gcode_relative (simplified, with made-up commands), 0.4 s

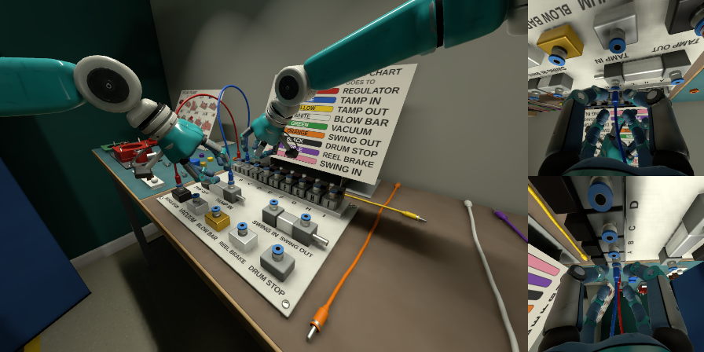R 653 28 98, 46 44 -77, -9 89 45, 32, tips 0 -23 123, 22 0 123, 0 23 123, -22 0 123. L 529 103 95, 36 -53 -77, 29 85 -45, 32, tips 0 22 123, 23 0 123, 0 -23 123, -23 0 123. Base. Head 0 25. Camera 169 0 249, 91 0 -43, 0 -100 0

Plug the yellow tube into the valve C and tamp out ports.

T1 G91 G1 X-33.0 Y-32.5 Z55.9 A-4.0 B3.9 C0.6 S32.3
T2 G91 G1 X-22.7 Y30.9 Z64.4 A5.1 B1.0 C-8.9 S31.8
